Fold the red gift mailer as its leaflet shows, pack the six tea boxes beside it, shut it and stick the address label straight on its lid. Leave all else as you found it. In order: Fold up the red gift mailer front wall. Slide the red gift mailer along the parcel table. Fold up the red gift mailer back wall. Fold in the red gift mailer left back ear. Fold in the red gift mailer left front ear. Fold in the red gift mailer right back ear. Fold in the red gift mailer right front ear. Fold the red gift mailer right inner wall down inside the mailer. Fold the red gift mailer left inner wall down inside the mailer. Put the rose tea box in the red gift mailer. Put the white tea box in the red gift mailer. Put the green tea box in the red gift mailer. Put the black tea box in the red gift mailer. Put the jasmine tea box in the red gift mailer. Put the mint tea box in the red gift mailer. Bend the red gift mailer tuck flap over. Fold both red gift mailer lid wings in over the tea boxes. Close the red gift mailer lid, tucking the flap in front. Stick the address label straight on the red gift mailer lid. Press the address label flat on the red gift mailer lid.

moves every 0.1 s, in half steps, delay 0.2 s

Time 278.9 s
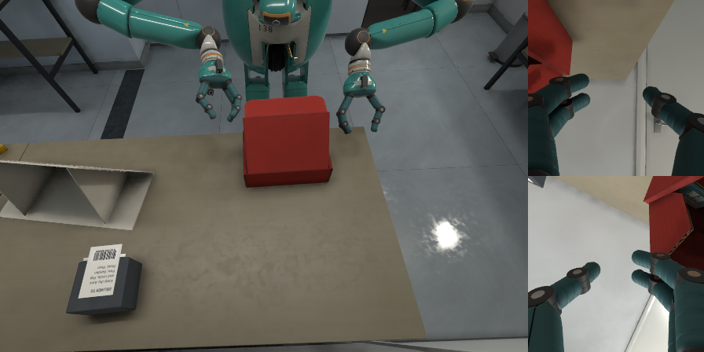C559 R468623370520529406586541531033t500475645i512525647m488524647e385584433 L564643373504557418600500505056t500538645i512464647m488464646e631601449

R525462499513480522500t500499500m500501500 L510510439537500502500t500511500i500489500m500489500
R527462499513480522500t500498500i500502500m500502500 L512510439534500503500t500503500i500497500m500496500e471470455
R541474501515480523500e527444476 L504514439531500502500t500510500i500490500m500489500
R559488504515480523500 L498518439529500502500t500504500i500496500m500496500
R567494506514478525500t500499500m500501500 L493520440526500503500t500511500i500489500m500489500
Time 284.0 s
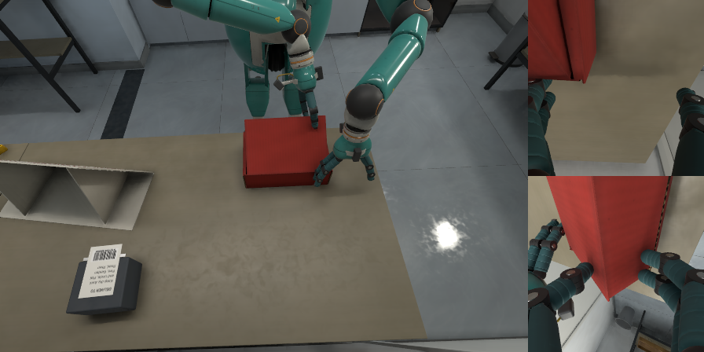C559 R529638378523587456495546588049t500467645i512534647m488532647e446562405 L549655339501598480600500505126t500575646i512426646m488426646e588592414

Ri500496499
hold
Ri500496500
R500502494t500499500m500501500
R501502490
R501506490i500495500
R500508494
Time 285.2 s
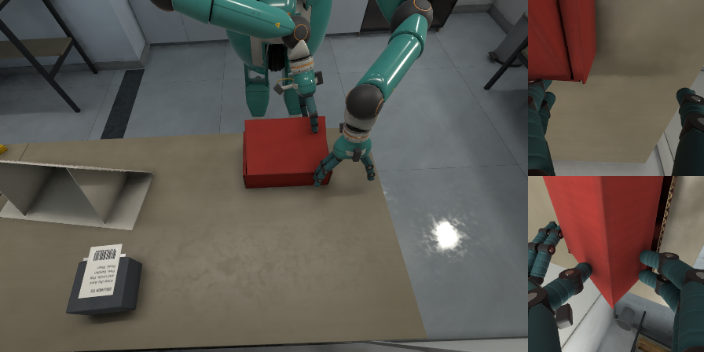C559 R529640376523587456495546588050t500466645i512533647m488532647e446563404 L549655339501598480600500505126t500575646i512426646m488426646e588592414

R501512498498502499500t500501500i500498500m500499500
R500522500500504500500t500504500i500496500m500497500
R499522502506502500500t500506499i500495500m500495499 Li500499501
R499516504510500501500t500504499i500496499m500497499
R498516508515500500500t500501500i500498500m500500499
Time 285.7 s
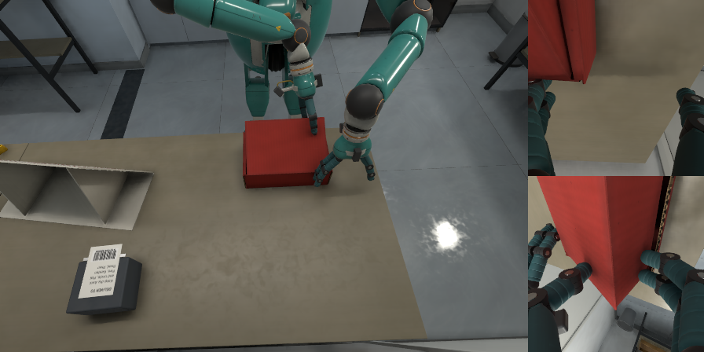C559 R529643376522587455496547588050t500466645i512534647m488532647e447565404 L549655339501598480600500506126t500575646i512426646m488426646e588592414

R499516510515500500500t500498500i500500499m500502500 Li500501500
R498516514515500500500t500497500i500503500m500504501
R500516515514500502500t500499500i500502500m500502501 Li500501500
R500522515510500501500t500500501i500505501m500502500 Li500501500
R501528513t500498500i500511501m500505500
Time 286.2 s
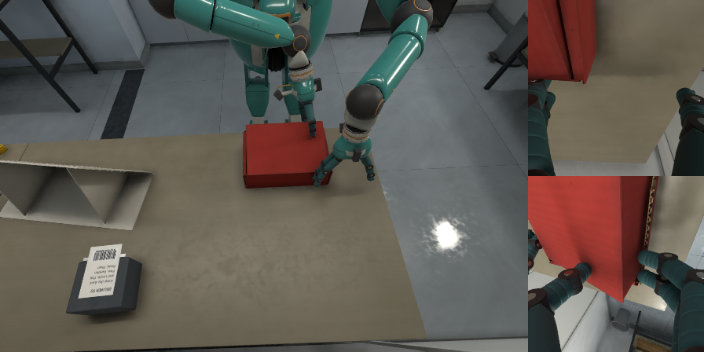C559 R529647378522590464496538592049t500465645i512531646m488531646e446567404 L549655339501598480600500505126t500575646i512425647m488426646e588592414

R499532512t500495500i500519503m500509500
R499536510t500495500i500524504
R498538508i500530505m500505500
R498540506t500498500i500536506 Li500500499
R497542503i500541506
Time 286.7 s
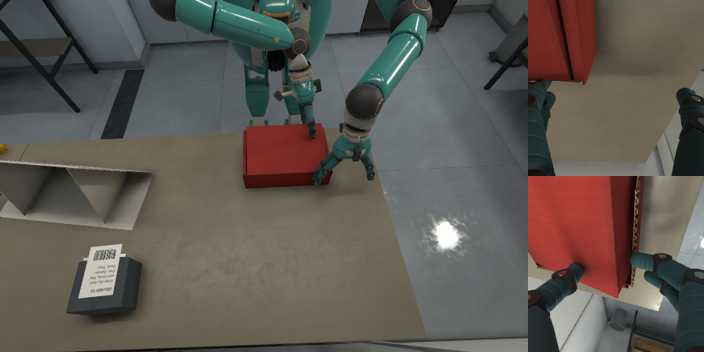C559 R529649381522592468497533594057t500457645i512522640m488540647e447569404 L549655339501598480600500506126t500575646i512426647m488426646e587592414

R497544503i500546506e507518498
Rt500501500i500550506
Ri500554505
R496542501t500502500i500556504
Rt500503500i500558503
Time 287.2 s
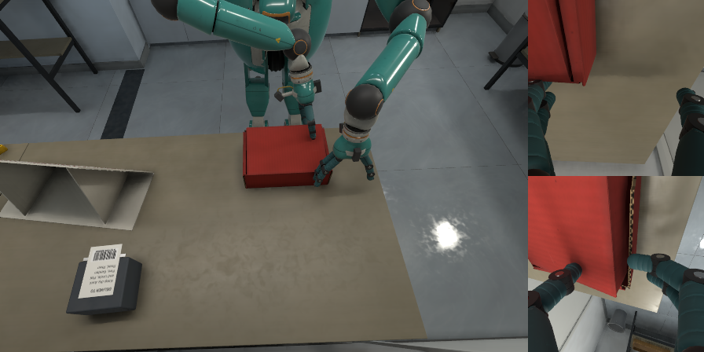C559 R529650381522592468496533594059t500455645i512519638m488541647e448568404 L549655339501598480600500506126t500575646i512427646m488426646e587592414

R496538501i500559502
R496516501508502500500i500561501 Li500499500
R496494501513502499500t500501501i500563499m500502500
R497496505511500499500t500496501i500559494m500505500
R503490505t500495500i500501499m500505500
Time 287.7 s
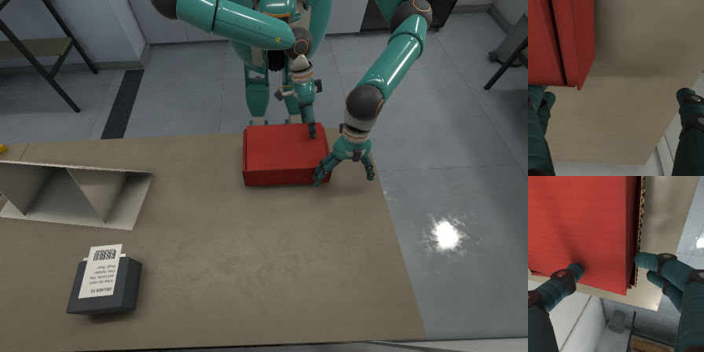C559 R529649381521594472497529596068t500457645i512543645m488541647e447568404 L549656339501598480600500506126t500575646i512426646m488426646e588592414

R501494513502500499500t500491500i500479506m500509500
R501504513504500499500i500474508
R500504506504500499500i500483504m500505500
hold
hold
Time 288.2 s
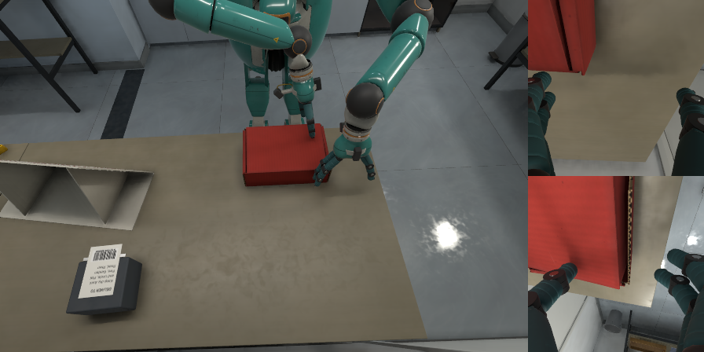C559 R529649384521595477497525597089t500449646i512558646m488551647e446567404 L549654339501598479600500505126t500575646i512425646m488426646e588592414

hold
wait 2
R500504500
R501506502
hold
hold
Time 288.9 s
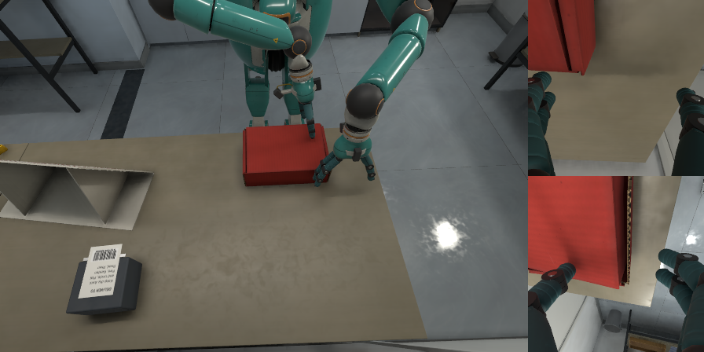C559 R529649384522595477497524597087t500447646i512552647m488551647e446567404 L549655339501598479600500505126t500575646i512425646m488426646e588592414

hold
R500510500
R500516500
R499520502
R499520502
R499520502
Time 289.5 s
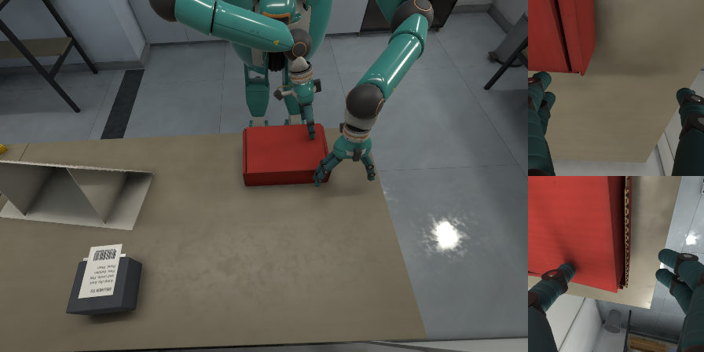C559 R529650384522595477497524597087t500447646i512552647m488551647e446569404 L549655339501598479600500505126t500575646i512425646m488426646e588592414

R499514502t500501500
R500512500
R500512500
hold
hold
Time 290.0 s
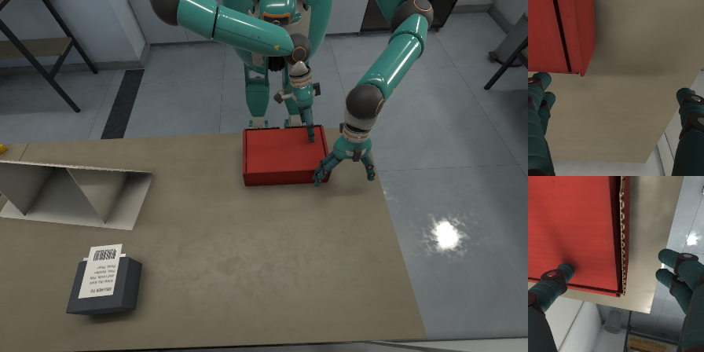C559 R529653384522595477497525597088t500446646i512552647m488551647e447571404 L549655339501598480600500505126t500575646i512425646m488426646e588592414

R500492500t500502500 L508480492495492505500t500496500i500505501m500505501
R500476500 L517458484489486511500t500491500i500510501m500510501
R501466498 L522448481486484515500t500495501i500503501m500503501
R494464500500500500500t500504500i500496500m500496500 L519454484488482515500t500491503i500507502m500507502
R468458496496500499500t500504500i500495500m500495500 L520472489488480515500t500497499i500505499m500505499e540492515
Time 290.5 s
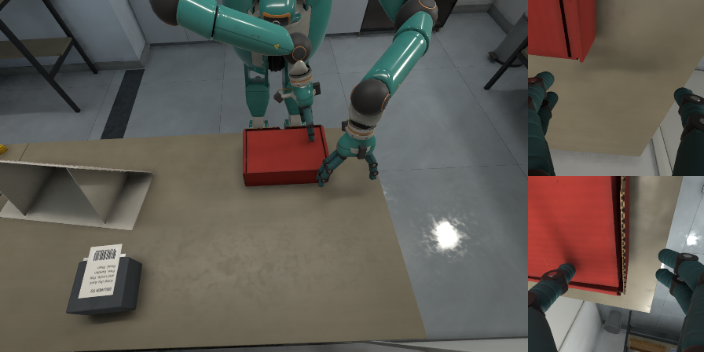C559 R529653384522595477497524597087t500447645i512552647m488551647e447570404 L550652338500597477600503509126t500572646i512428647m488428647e591591415

R439448488490498497500t500508500i500491500m500492500 L522488494485480517500t500492498i500510499m500509499
R427444486490498497500t500509500i500488500m500488500 L525496499483478518500t500494498i500508499m500508499
R426444488490498497500t500508500i500488500m500488500e420456522 L525496499483478518500t500493499i500510499m500510499
R426462488492500498500t500506500i500488500m500488500 L526498497483478518500t500494500i500511500m500511500
R426484488494500498500t500507500i500488500m500488500 L524498496483478518500t500493500i500511500m500511500
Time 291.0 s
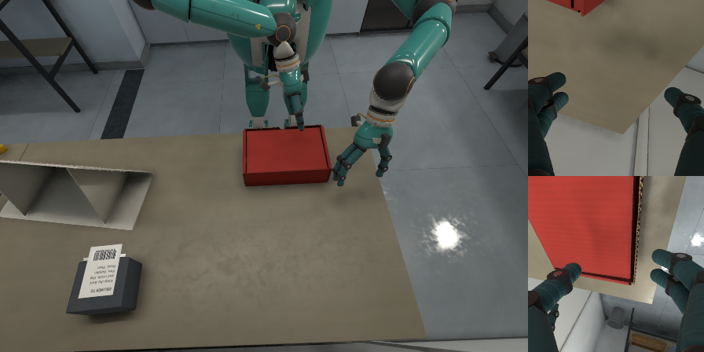C559 R520640382523593472496529596074t500454645i512545647m488545647e434561406 L556643334491592463595520525104t500562646i512440647m488440647e603590420

R426494488494498498500t500511500i500488500m500488500 L521498497483478518500t500493500i500505500m500505500
R426492488494498498500t500512500i500488500m500488500 L521496497483478518500t500493500i500507500m500507500
R428492489494500498500t500512500i500488500m500487500 L523496498483478518500t500493500
R428492489494500498500t500512500i500488500m500487500 L526496497485478519500t500492500i500508500m500508500
R426494488496500499500t500512500i500489500m500489500e439490542 L524496496485478519500t500491500i500511500m500511500
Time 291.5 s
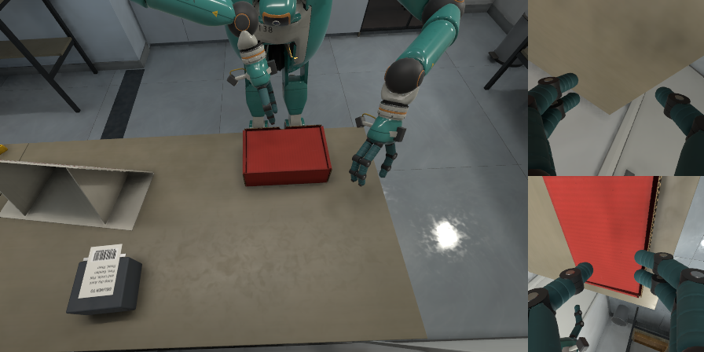C559 R498632379526590466496537593040t500469646i512526647m488526647e413556413 L563641333485581444581543540080t500550646i512453647m488453647e613595428

R430494489496500499500t500512500i500494500m500494500 L521498497483478518500t500492500i500511500m500511500
R458496495t500505500i500496500m500496500 L521502497481476518500t500491500i500505500m500505500
Rt500505500i500498500 L522506496483476518500t500490500i500505500m500505500
R501500498500500500500t500503499i500496499m500496499 L522504496483476518500t500495500m500504500
Rt500502500i500499500m500499500 L522504496480476520500t500495500i500505500m500505500
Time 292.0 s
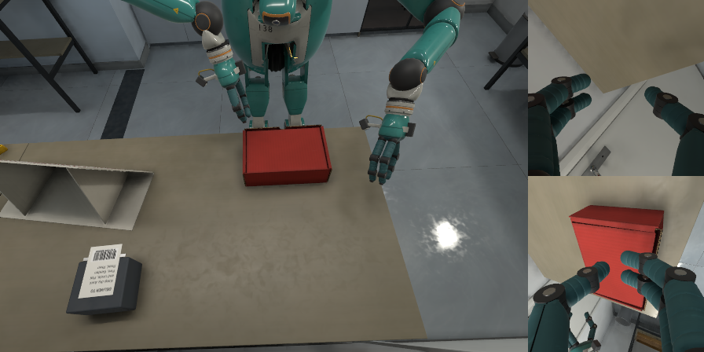C559 R480630376527588462496541591010t500485646i512513647m488512647e398555423 L569640332486568428562562548055t500538646i512466647m488466647e619601436

R500500500t500501500 L519506497480476520500t500494499i500505499m500505499
Rm500501500 L519506497483476518500t500496500i500503500m500503500
L518506496483476518500t500495499i500504499m500504499
L518506496480476520500t500491498i500507499m500508499
L519506497480476520500t500498500i500501500m500501500
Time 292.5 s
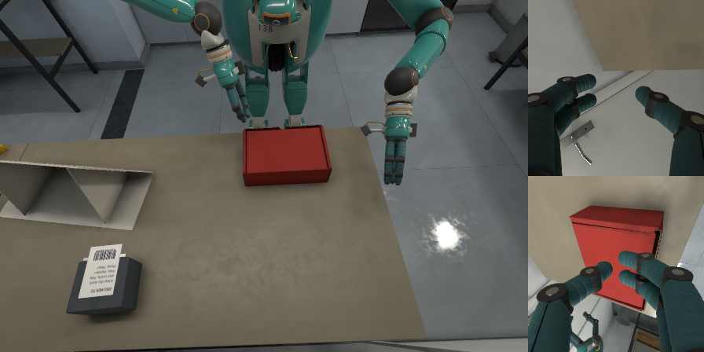C559 R480630376527588462496541591006t500488645i512511647m488510647e398555423 L575641330493553416538580547040t500529645i512472646m488472646e620612443

L520504495481476518500t500495499i500504499m500504499
L520504495483474518500t500502501i500500501m500499501
L520506495482474520500t500500501i500502501m500501501
L518506495480476520500t500498500i500501500m500501500
L518504496481478516500t500501500i500499500m500500501e463540513
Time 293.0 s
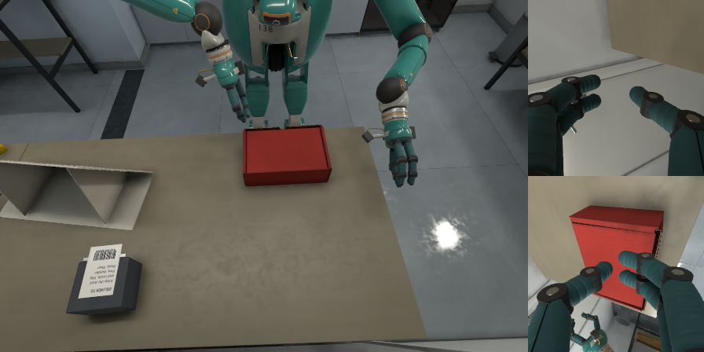C559 R480630376527588462496541591006t500488645i512511647m488511647e398555423 L580642329503539408515591539030t500523644i512476646m488476646e613626449

L511502499489486509500t500501500i500501500m500501500
hold
hold
hold
hold
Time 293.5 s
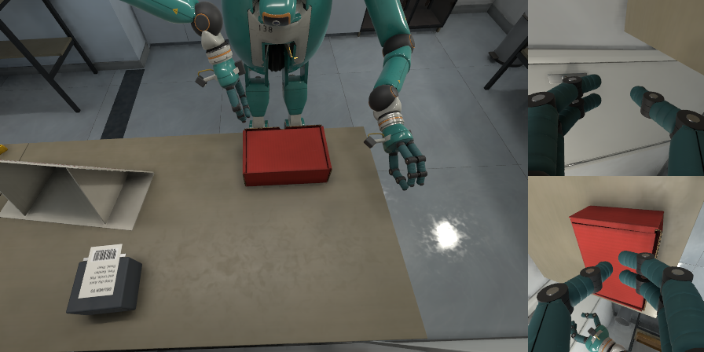C559 R480631376527588462496541591006t500488645i512511647m488511647e398555423 L585642328515528405496596527030t500524645i512477646m488477647e606634451

hold
R500500500 Li500499500
R500498500 L498500499
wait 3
Le507492498
Le523476492
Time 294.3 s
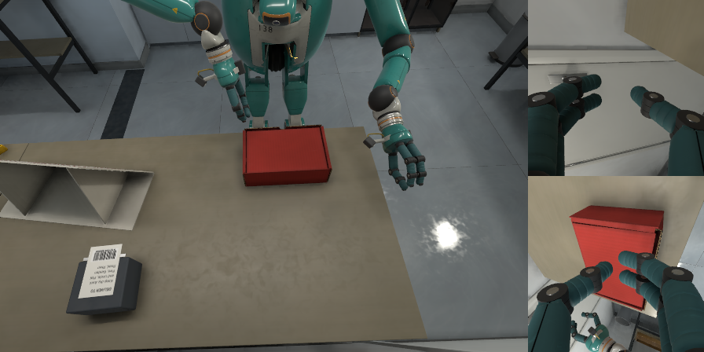C559 R480630376527588462496541591006t500488645i512511647m488511647e398555423 L584642328515528405496596527030t500524645i512477647m488477647e606634451

L500500500e533462486
Le535458485
Le532456482
Le530456481
Le520466487
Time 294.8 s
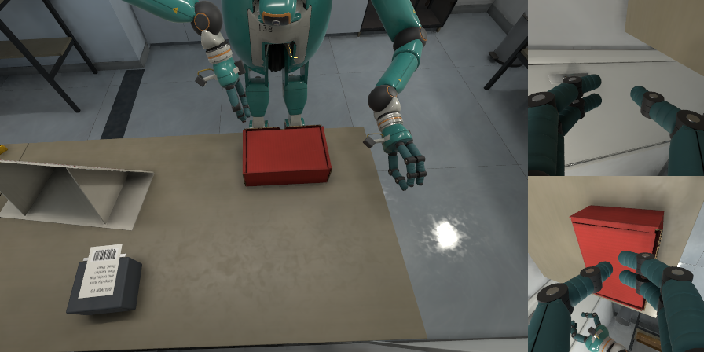C559 R480630376527588462496541591006t500488645i512511647m488511647e398554423 L584642328515527405496596527030t500524645i512477647m488477647e612628449

hold
hold
hold
B500500499
B501500493
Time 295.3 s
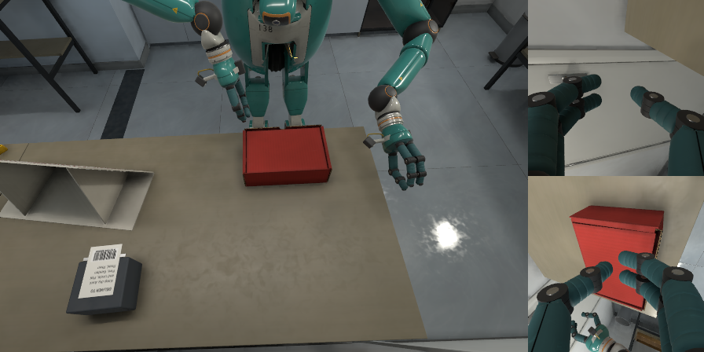C559 R480630376527588462496541591006t500488645i512511647m488511647e398554423 L584642328515527405496596527030t500524645i512477647m488477647e616621446

B503499482
L500500500 B506499470
B508499459
B509499450
B510498442
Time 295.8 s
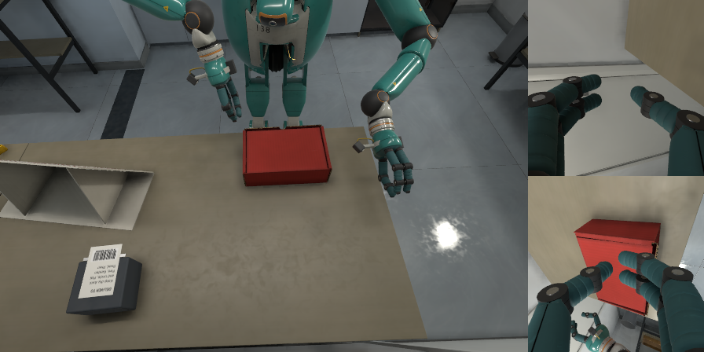C559 R474630376525588460501541591006t500488645i512511647m488511647e395554428 L576642323510528404497596527030t500524645i512477647m488477647e613621439

B512497435
B513497429
B513498425
B513498423
B514497423
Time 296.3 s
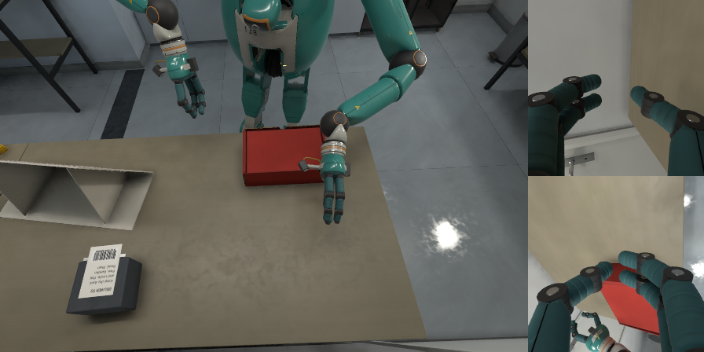C559 R443630382514588455525541588006t500488645i512511647m488511647e381554449 L528643304486528405504596527030t500524645i512477647m488477647e597621410

B514497424
B513497427
B512497431
B511498437
B510499445
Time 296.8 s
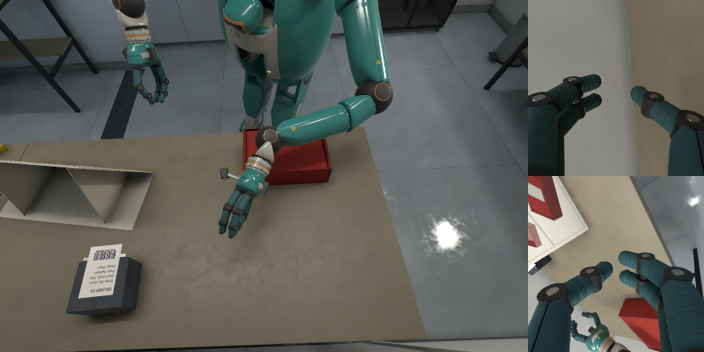C559 R412630397501588453549541577006t500488645i512511647m488511647e372555479 L471643298459528413512596525030t500524645i512477647m488477647e567621380

B508499455
B506499465
B504499475
B503499486
hold
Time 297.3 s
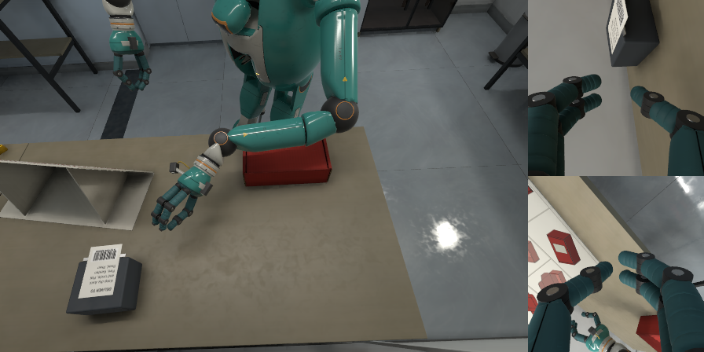C559 R396630410493588454562541567006t500488645i512511647m488511647e370555501 L436643303444528422516596522030t500524645i512477647m488477647e543621366

hold
hold
hold
hold
hold
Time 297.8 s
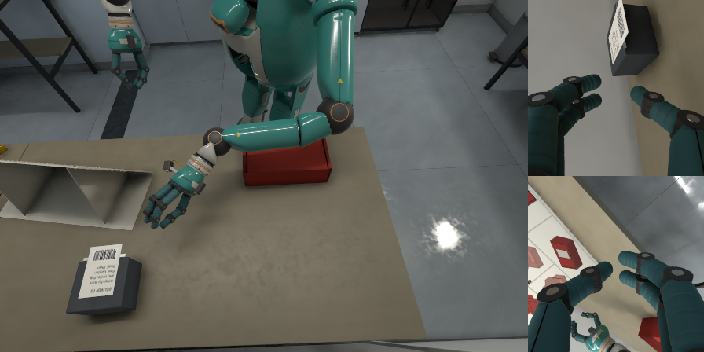C559 R394630412492588454563541567006t500488645i512511647m488511647e370555503 L433642304443528422516596522030t500524645i512477647m488477647e539621364

L480512490
L462522481
L452528479
L452526479
L453526481
L457524482
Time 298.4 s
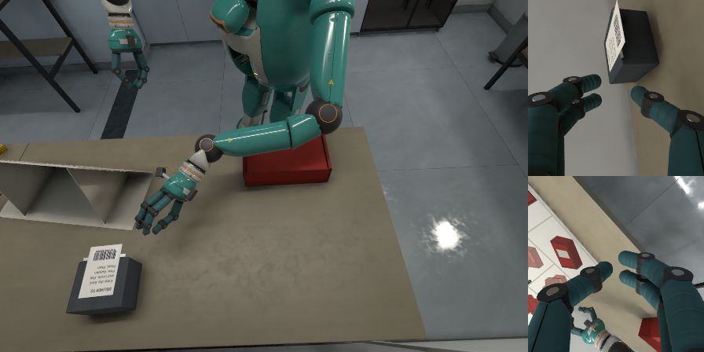C559 R394630412492588454563541567006t500488645i512511647m488511647e370554503 L426646301443528422516596522030t500524645i512477647m488477647e531623365

L474516489
hold
hold
L502500501
hold
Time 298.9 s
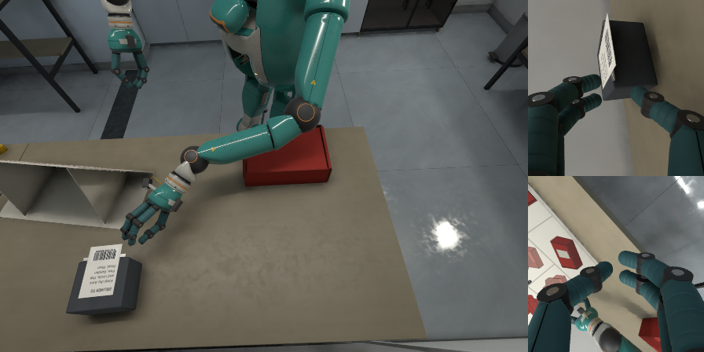C559 R394630412492588454563541567006t500488645i512511647m488511647e370554503 L418651297443528423517596522030t500524645i512477647m488477647e520623368

hold
L482502491t500499500i500501500m500502500
L463502482t500495499i500504499m500504499
L454502479t500499500i500501500m500501500
L457504482t500496499i500504499m500504499
